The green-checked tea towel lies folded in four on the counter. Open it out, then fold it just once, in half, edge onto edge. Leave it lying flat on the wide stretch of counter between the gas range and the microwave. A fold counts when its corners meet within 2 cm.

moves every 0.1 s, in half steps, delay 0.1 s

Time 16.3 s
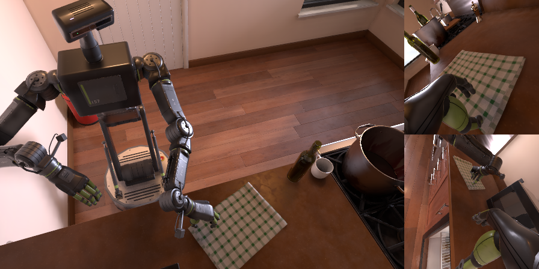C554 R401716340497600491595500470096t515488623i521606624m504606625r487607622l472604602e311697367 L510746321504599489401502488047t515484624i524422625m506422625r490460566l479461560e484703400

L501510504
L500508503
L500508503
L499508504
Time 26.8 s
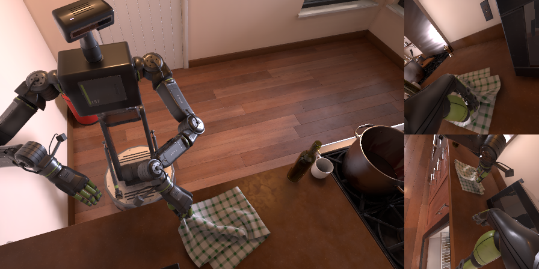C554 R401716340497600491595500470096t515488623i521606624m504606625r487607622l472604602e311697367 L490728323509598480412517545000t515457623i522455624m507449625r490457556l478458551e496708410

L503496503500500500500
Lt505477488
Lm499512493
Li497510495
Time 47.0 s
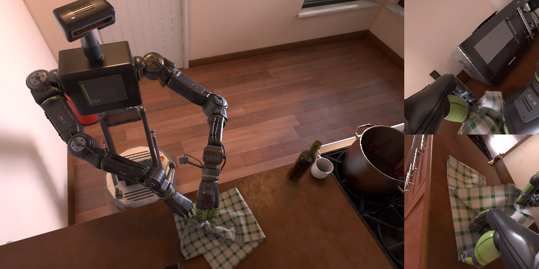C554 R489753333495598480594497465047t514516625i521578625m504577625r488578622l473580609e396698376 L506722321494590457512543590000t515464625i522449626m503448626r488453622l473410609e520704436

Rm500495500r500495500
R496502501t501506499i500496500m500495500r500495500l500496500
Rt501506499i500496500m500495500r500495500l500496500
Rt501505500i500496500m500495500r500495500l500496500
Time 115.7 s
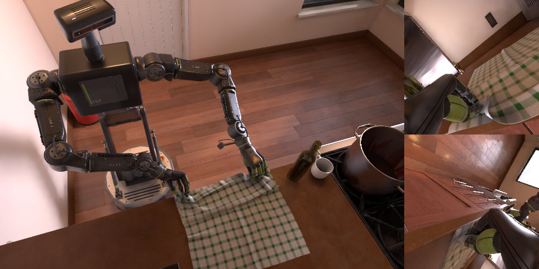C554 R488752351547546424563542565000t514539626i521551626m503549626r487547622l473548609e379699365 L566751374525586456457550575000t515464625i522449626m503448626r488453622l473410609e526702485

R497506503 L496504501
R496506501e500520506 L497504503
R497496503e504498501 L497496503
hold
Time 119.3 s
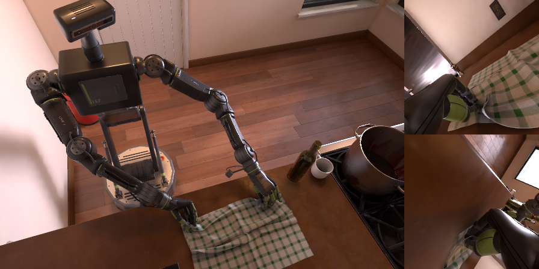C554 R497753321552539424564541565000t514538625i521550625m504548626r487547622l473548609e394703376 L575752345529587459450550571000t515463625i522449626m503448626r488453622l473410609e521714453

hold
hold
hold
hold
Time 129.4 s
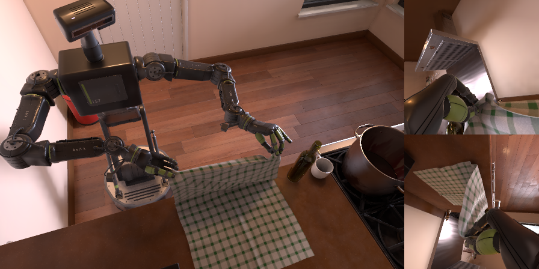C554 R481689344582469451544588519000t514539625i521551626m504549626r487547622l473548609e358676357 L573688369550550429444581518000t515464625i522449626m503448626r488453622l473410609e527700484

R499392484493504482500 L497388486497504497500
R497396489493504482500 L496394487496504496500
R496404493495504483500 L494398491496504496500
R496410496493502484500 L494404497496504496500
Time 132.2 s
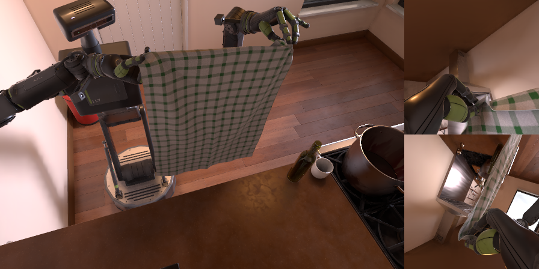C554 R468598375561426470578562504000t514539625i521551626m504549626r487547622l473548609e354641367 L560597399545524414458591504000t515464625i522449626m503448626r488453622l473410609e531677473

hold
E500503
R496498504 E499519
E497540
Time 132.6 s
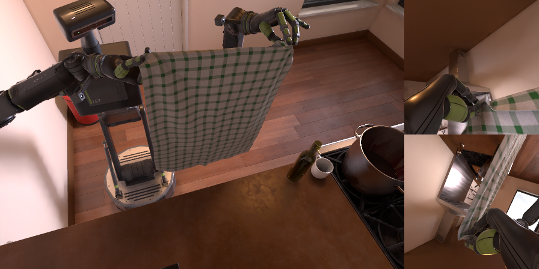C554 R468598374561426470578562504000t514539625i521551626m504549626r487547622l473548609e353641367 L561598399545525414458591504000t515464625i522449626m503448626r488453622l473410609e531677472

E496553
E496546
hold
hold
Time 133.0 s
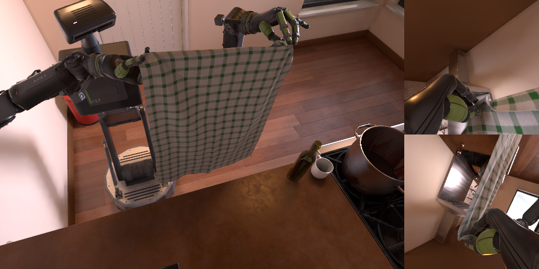C554 R469598375561426470578562504000t514539625i521551626m504549626r487547622l473548609e354641367 L561597399545525414458591504000t515464625i522449626m503448626r488453622l473410609e531677473

hold
hold
hold
hold
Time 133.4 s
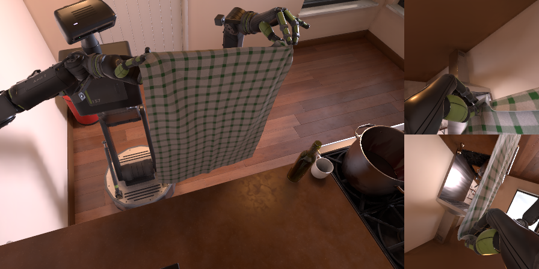C554 R469598374561426470578562504000t514539625i521551626m504549626r487547622l473548609e354641367 L561598399545525414458591504000t515464625i522449626m503448626r488453622l473410609e531677473

hold
hold
hold
hold
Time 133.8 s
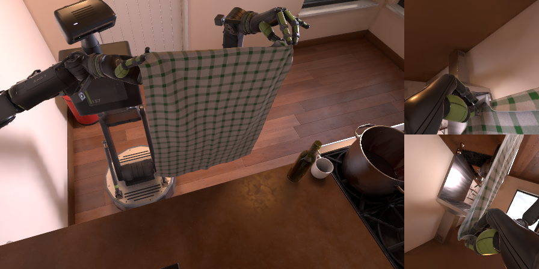C554 R469598374561426470578562504000t514539625i521551626m504549626r487547622l473548609e354641367 L561598399545525414458591504000t515464625i522449626m503448626r488453622l473410609e531677473

hold
hold
hold
hold
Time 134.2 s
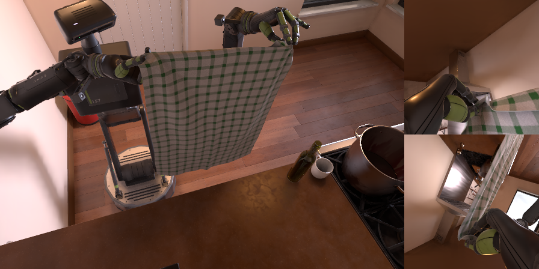C554 R469598375561426470578562504000t514539625i521551626m504549626r487547622l473548609e354641367 L561597399545525414458591504000t515464625i522449626m503448626r488453622l473410609e531677473

hold
hold
hold
hold
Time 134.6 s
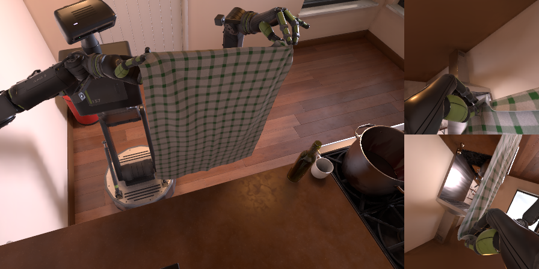C554 R469598374561426470578562504000t514539625i521551626m504549626r487547622l473548609e354641367 L561598399545525414458591504000t515464625i522449626m503448626r488453622l473410609e531677473

hold
hold
hold
hold
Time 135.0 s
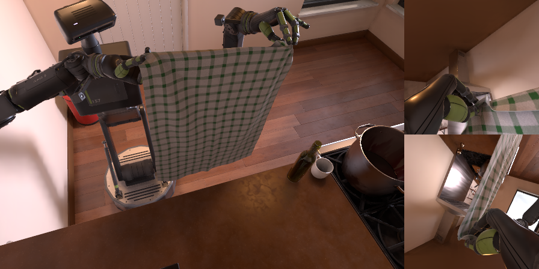C554 R469598374561426470578562504000t514539625i521551626m504549626r487547622l473548609e354641367 L561598399545525414458591504000t515464625i522449626m503448626r488453622l473410609e531677473

hold
hold
hold
hold
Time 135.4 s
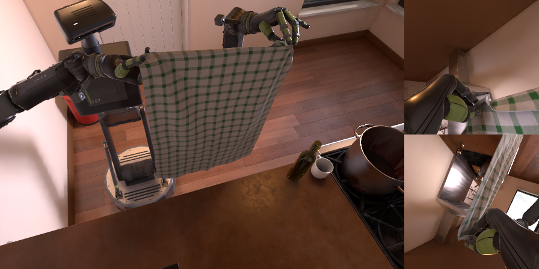C554 R469598374561426470578562504000t514539625i521551626m504549626r487547622l473548609e354641367 L561597399545525414458591504000t515464625i522449626m503448626r488453622l473410609e531677473

hold
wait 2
R499498499500502500500 L500498494
R503498491 L506498489
R506500489501504499500 L507498484
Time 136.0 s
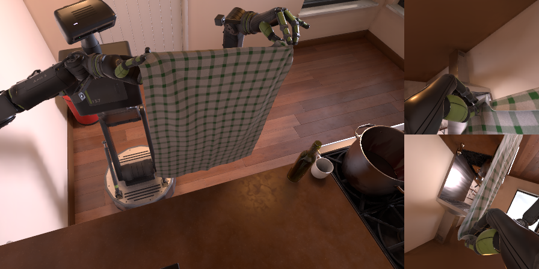C554 R469598374560426470578562504000t514539625i521551626m504549626r487547622l473548609e354641367 L561598398545524414458591504000t515464625i522449626m503448626r488453622l473410609e531677472

R507502487 L508500483
R508502486501504499500 L510500482
R510504484503504500500 L511502480
R511506483503504500500 L511504477
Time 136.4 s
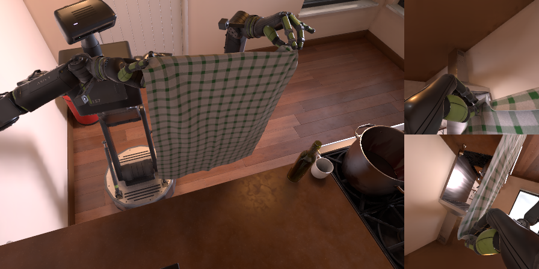C554 R471599371559426468578562502000t514539625i521551626m504549626r487547622l473548609e356641367 L564598394545525414458591504000t515464625i522449626m503448626r488453622l473410609e531678468

R511508477503504500500 L514508472503500500500
R511512472503504500500 L514510466
R512514467503506500500 L514512463
R510518465504506501500 L512516459501498501500
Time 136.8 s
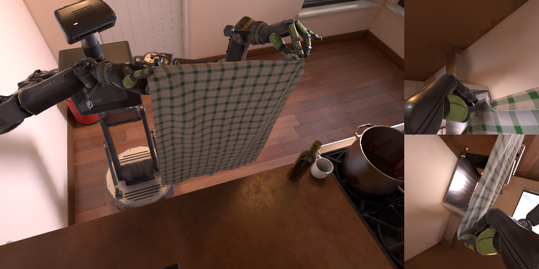C554 R475601365558427464578562501000t514539625i521551626m504549626r487547622l473548609e359643366 L567600388545526414458590505000t515464625i522449626m503448626r488453622l473410609e531678464

R510522462504506501500 L512520459
R510526459504506501500 L511526457503498500500e498506484
R510532456504506504500 L512532456504498501500
R511536455504504504500 L512536456504498501500
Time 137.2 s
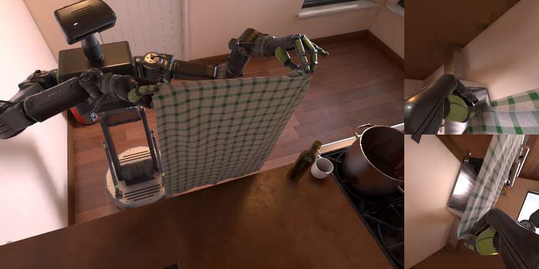C554 R478606356558429459578563500000t514539625i521551626m504549626r487547622l473548609e362647365 L571606378545528415457590506000t515464625i522449626m503448626r488453622l473410609e530680459

R511540455506504503500t501509497i500495498 L511542452504498501500
R510544453507506504500t501510497i500494498 L511542455506496503500
R510546456506506506500t501509497i500495498 L511542457506496503500
R508544460506504506500 L508542460504496504500
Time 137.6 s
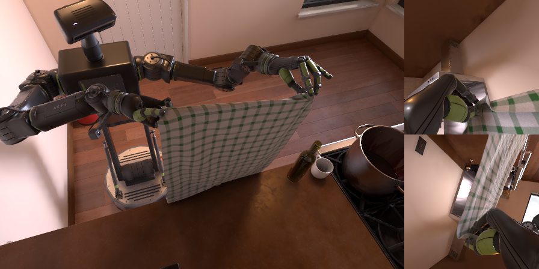C554 R481616346558433454575566500000t514539625i521551626m504549626r487547622l473548609e364651363 L574615368546532417455589509000t515464625i522449626m503448626r488453622l473410609e530683454

R508542463504504504500t501509497 L507542465504496501500
R507540467504504504500 L505538469504498501500
R505536469504502504500 L507536470504498501500
R505532472504502504500 L504534473504496501500
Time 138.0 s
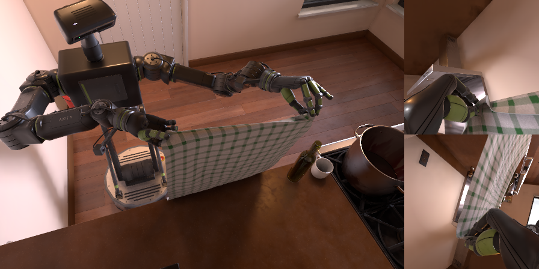C554 R484626337559437450573569500000t514538625i521549625m504549626r487547622l473548609e366656362 L577625359547535419453588511000t515464625i522449626m503448626r488453622l473410609e528686450

R505530475504502504500 L504532476504496501500
R504528479503502503500 L504528479503498503500
R503526480503502503500 L503522483
R500514489 L500512492501498501500
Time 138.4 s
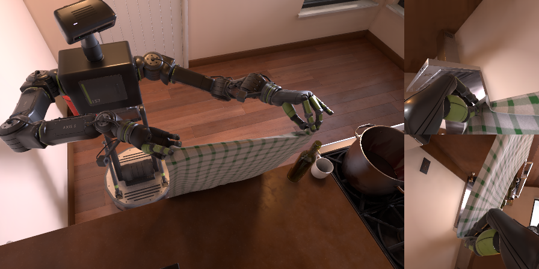C554 R486633330560440447571571501000t514538625i521549625m504548626r487547622l473548609e367658362 L579633353548539421451586512000t515464625i522449626m503448626r488453622l473410609e527689447

R497502497 L499502499
hold
hold
hold
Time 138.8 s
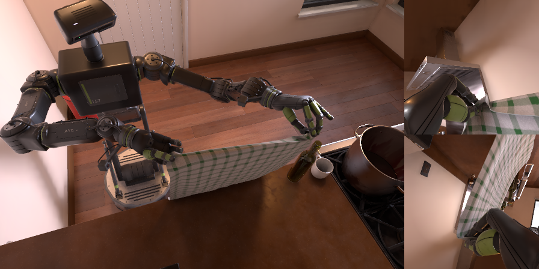C554 R487636328561441446570572501000t514538625i521549625m504548626r487547622l473548609e368659362 L579635352549540422450586513000t515464625i522449626m503448626r488453622l473410609e527690446

hold
R494496503
hold
hold
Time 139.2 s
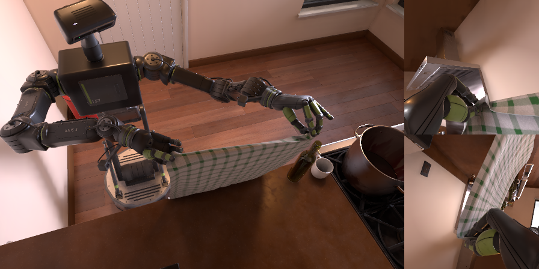C554 R487636329561441446570572501000t514538625i521549625m504548626r487547622l473548609e368659362 L579635352549540422450586513000t515464625i522449626m503448626r488453622l473410609e527690446

hold
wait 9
R496496501
R496488504 L496488504499500499500
R494480506499500499500 L494478506
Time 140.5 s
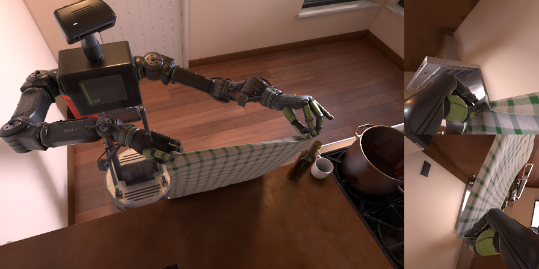C554 R487635329561441446570572501000t514538625i521549625m504548626r487547622l473548609e367659362 L579635352549540422450586513000t515464625i522449626m503448626r488453622l473410609e527690446

R493470507497498497500 L494468509497502497500
R492464509496498496500 L494462509497502497500e501480499
R492458509496498493500 L494456511496502496500
R493456510496498493500 L493452513
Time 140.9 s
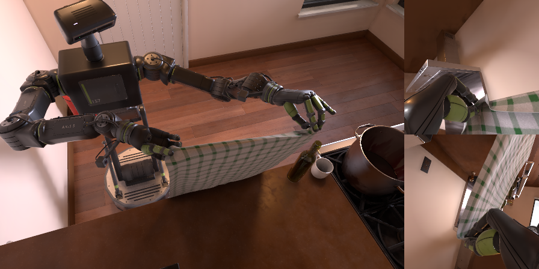C554 R486630330560439448571570500000t514538625i521549625m504548626r487547622l473548609e367656363 L579629353548538421452587512000t515464625i522449626m503448626r488453622l473410609e527687445

R493456510496498496500 L494458511496500499500
R493460510496498496500 L494462509494500497500
R494468509 L494468509
R494476506497498497500 L496474507
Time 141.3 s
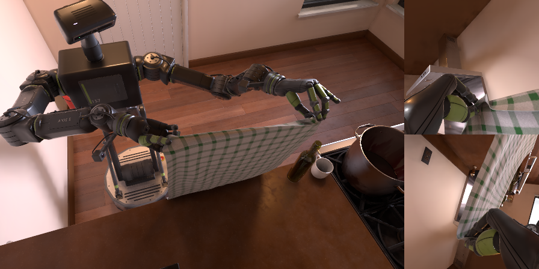C554 R486621331559436451574568499000t514538625i521549625m504548626r487547622l473548609e367652364 L578621355549534419453588509000t515464625i522449626m503448626r488453622l473410609e527683444

R494486506 L496486504499500499500
R494494503
hold
L497496503
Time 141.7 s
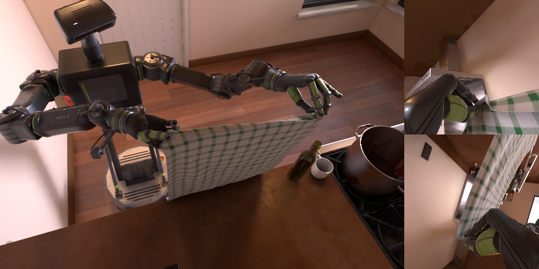C554 R485618332558435452574567499000t514538625i521549625m504548626r487547622l473548609e367650364 L578618355549533419454588509000t515464625i522449626m503448626r488453622l473410609e527682443

hold
hold
hold
hold
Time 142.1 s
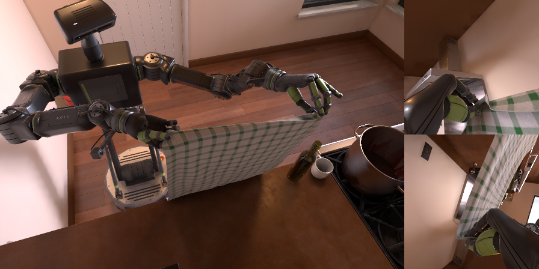C554 R485618332558434452574567499000t514538625i521549625m504548626r487547622l473548609e367650364 L578618355549533419454588508000t515464625i522449626m503448626r488453622l473410609e527682443

hold
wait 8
R497502497500502500500 L499502496
R500508492501502501500 L500506489
R501512487503502500500 L501510482501500501500
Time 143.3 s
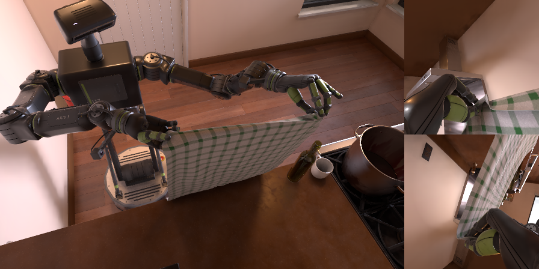C554 R486619332558435452574567499000t514538625i521549625m504548626r487547622l473548609e367651364 L578618355549533419454589508000t515464625i522449626m503448626r488453622l473410609e527682443

R500512486503502500500 L503512480
R501514482501502501500 L504514479
R501516479503504503500 L504518476503498500500
R503522477 L505520472
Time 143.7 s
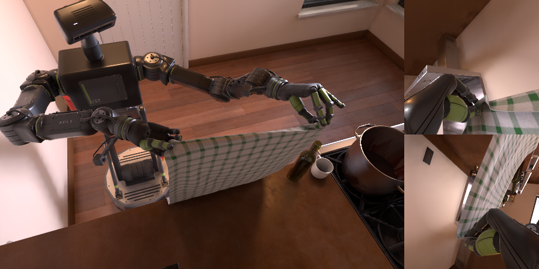C554 R487622327558436450573568499000t514538625i521549625m504548626r487547622l473548609e369652364 L580622349549534420453588509000t515464625i522449626m503448626r488453622l473410609e525682440

R505524475504504501500t501511497i499496499 L507522467501498501500
R507528470506504503500t501512496m500496498 L508528463503498503500
R507530467506504503500t502513496i499495498 L510528462504498501500
R505532466503504503500t502514496i499493498 L508530463503498500500
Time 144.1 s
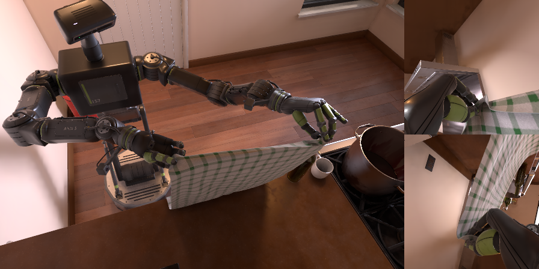C554 R489628321558439446572570499000t514539625i521550626m504549626r487547622l473548609e372654365 L582628342549537421452587511000t515464625i522449626m503448626r488453622l473410609e523683435

R507534467503504503500t502515495 L507532465503498500500
R507532467506504503500 L508532466503498503500
R507530467506504503500m501495497 L508528466503498503500
R505528472503504503500 L507526470
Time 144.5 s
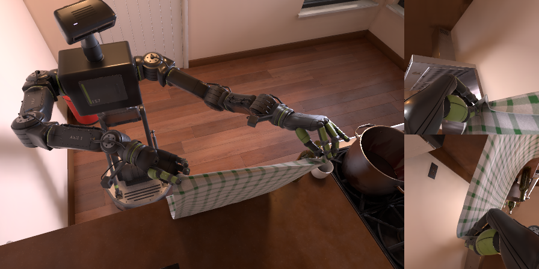C554 R492636312558443442570571499000t514539625i521550625m503549626r487547622l473548609e376656365 L585636333549540423450586512000t515464625i522449626m503448626r488453622l473410609e520683429

R504528473503504503500m501495498 L505524475503500500500
R503524477 L504520479
R503518483503502500500 L503516483501498501500
R501518484504502501500e526506514 L501516484
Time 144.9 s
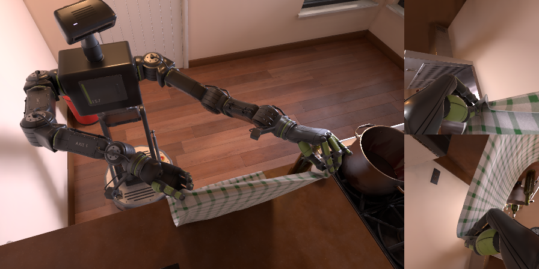C554 R494642306557445440569572499000t514539625i521550625m504549626r487547622l473548609e381657367 L587642327549541423450585514000t515464625i522449626m503448626r488453622l473410609e517682424

R498516487t502513496 L500514489501500501500
R497508497t502514496 L497508494
R494500503t502513496
Rt501510497i500496499m500496498
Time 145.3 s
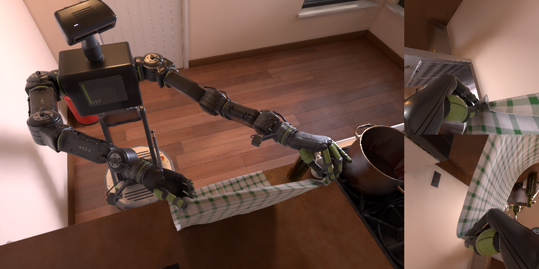C554 R495645303557446438568573500000t514539625i521550625m504549626r487547622l473548609e384658369 L588645324549542424449585515000t515464625i522449626m503448626r488453622l473410609e515681422

Rt501509497m500497498
hold
hold
L496496504
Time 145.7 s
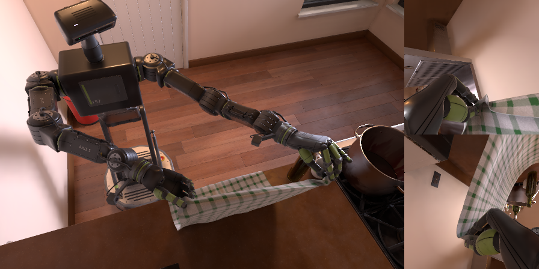C554 R495645303557446438568573500000t514539625i521550626m504549626r487547622l473548609e384658369 L588645324549542424449585514000t515464625i522449626m503448626r488453622l473410609e515681421

L497496506
hold
hold
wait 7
Re509486508
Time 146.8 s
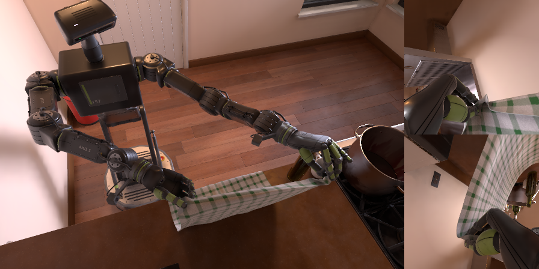C554 R495645303557446438568573500000t514539625i521550626m504549626r487547622l473548609e384658369 L588645325549542424449585514000t515464625i522449626m503448626r488453622l473410609e515681422

hold
Re509480511
hold
hold
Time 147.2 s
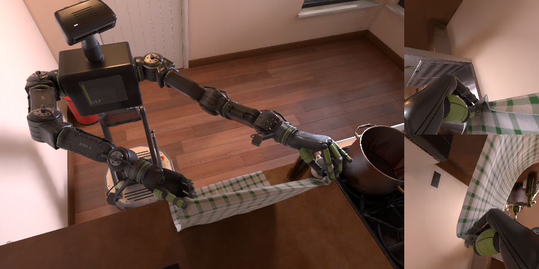C554 R495645303557446438568573500000t514539625i521550626m504549626r487547622l473548609e384655370 L588644325549542424449585514000t515464625i522449626m503448626r488453622l473410609e515681422

R494510494e518494513 L496506499500498500500
R497518486 L496516493500496500500
R500522483501500501500 L496522490501496499500
R500524483 L496520490
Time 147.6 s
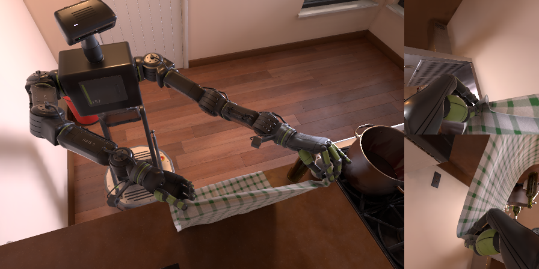C554 R495647302557446439568573499000t514539625i521550626m504549626r487547622l473548609e386654372 L588646324550543424449585514000t515464625i522449626m503448626r488453622l473410609e514682421

R497524483501498501500 L497522492500498500500
R496528484 L496524493501496501500
R494526486501500501500 L494528492
R496532487503500503500 L494530492503496500500e490504493
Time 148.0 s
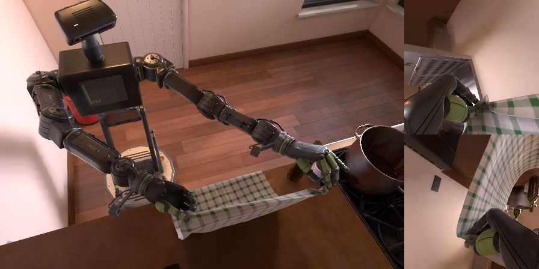C554 R496653297559447439567574501000t514539625i521550626m504549626r487547622l473548609e390658373 L588652321551543426448584514000t515464625i522449626m503448626r488453622l473410609e513684418

R497534489503500503500 L497534494
R499538493503500503500 L499536496501498501500
R496542496503500503500 L497542497503498503500
R493546499504500504500 L494544500504498501500
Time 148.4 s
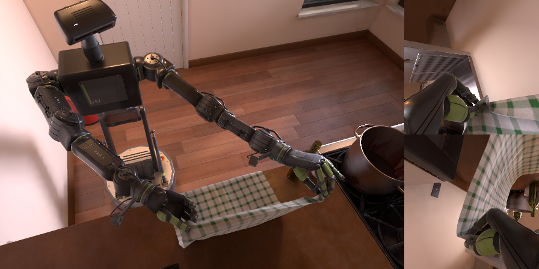C554 R497661293560450438566575503000t514539625i521550626m504549626r487547622l473548609e396665375 L589660319553545428447584514000t515464625i522449626m503448626r488453622l473410609e511686417

R492552503506500506500 L493552501504500501500
R490556507506500506500 L493558504504500504500
R489564509507500507500 L494564509507500507500
R489568511509500508500 L496568510510500510500
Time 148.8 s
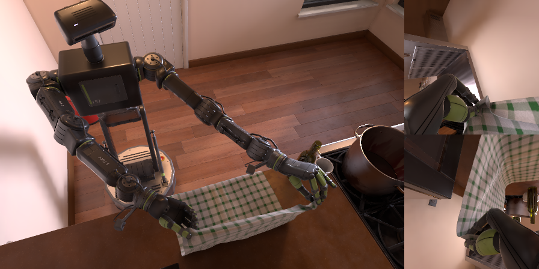C554 R497672292562455436563578506000t514539625i521550626m504549626r487547622l473548609e396669374 L588673318552549430445582516000t515464625i522449626m503448626r488453622l473410609e511693418

R490566513510500510500 L494566511511500508500
R490558516511500511500 L494558514511502506500
R487550527510500513500 L490550527514506503500
R480542537509498511500 L488544541516512501500
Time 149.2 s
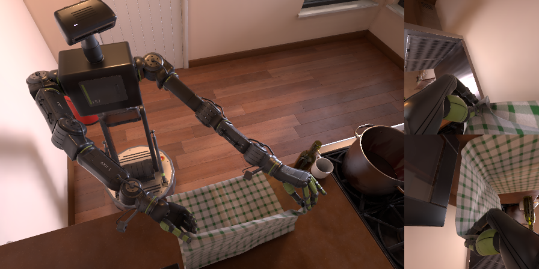C554 R497687294565464433557582512000t514539625i521550626m504549626r487547622l473548609e394671372 L588688320548557434441577523000t515464625i522449626m503448626r488453622l473410609e512700422

R473540550509496514500 L481540554516518498500e543520579
R472538557509496514500 L478538562517522497500
R471540561509496514500t501510497m500496498 L476540567518524498500
R472542560510494515500t501509498e479474496 L475540565518524498500
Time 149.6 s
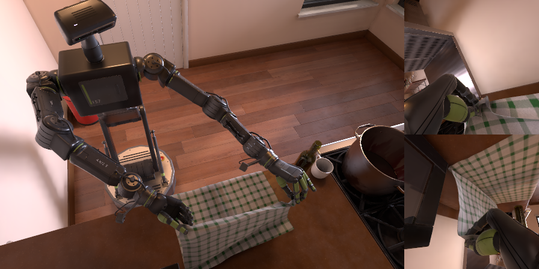C554 R493697303570475433548586518000t514539625i521550626m504549626r487547622l473548609e386663368 L585698331541564436445574539000t515464625i522449626m503448626r488453622l473410609e520705439

R474544555510494515500t501510497 L475544562517522497500
R476548553509496514500t501511497i499495498 L475548560517520497500
R476548553509496514500t501510497e490498496 L478548557516518498500
R478550551510498513500t501508498 L479550555516518498500
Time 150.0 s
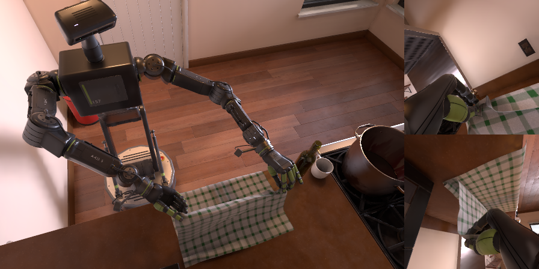C554 R489708315574488434537589526000t514539625i521551626m503549626r487547622l473548609e380659367 L580709344533572439454569556000t515464625i522449626m503448626r488453622l473410609e527703458

R478548551510498513500e490512490 L479548555516518498500
R479546550507496513500 L481546554516516498500
R479544544506496511500e490520490 L482542547514516500500
R480542540506496511500e490526490 L482542541514516500500
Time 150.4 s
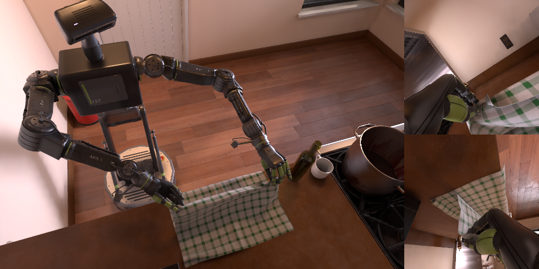C554 R484719326576500436528591532000t514539625i521551626m503549626r487547622l473548609e376661364 L576720356527578444463562569000t515464625i522449626m503448626r488453622l473410609e529696472

R483536537504494513500e494520494 L485534538513514501500
R485532535503494514500e500514497 L485532535513514501500
R486530531502494513500e501512499 L486528531513514501500
R487526527502494513500e503512500 L487526530513512501500
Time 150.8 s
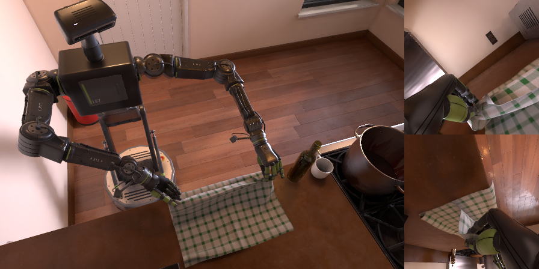C554 R481728334578509439517592536000t514539625i521551626m503549626r487547622l473548609e374666362 L573729364520584449471554579000t515464625i522449626m503448626r488453622l473410609e530689477

R487526524502494513500e503514500 L486526526511512503500
R489520523502494513500e501514499 L487520521511512503500
R490518521500494511500e504518499 L489516520511512503500
R490518518500494511500e504518499 L490516518510510501500
